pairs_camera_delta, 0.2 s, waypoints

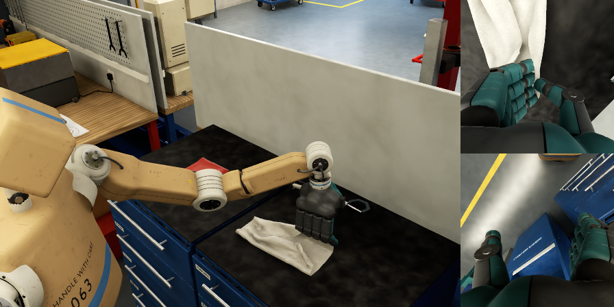R 234 539 816, 7 86 51, 7 -52 85, 156, tips 0 -96 181, 43 93 184, 14 93 184, -14 93 184, -43 93 184. L 282 240 1378, 14 86 49, 62 -46 63, 0, tips 0 7 175, 43 -12 182, 14 -12 182, -14 -12 182, -43 -12 182. Camera 1001, -7 -85 -52

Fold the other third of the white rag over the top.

R: position x=+0 y=+0 z=+0 rotation rx=+0.0 ry=+0.0 rz=-0.1 | L: position x=-18 y=+7 z=-18 rotation rx=-1.1 ry=+2.6 rz=-0.9 grip=+1 thumb thumb_x=+0 thumb_y=-10 thumb_z=-5 index index_x=+0 index_y=+7 index_z=-2 middle middle_x=+0 middle_y=+7 middle_z=-2 ring ring_x=+0 ring_y=+7 ring_z=-2 little little_x=+0 little_y=+7 little_z=-2
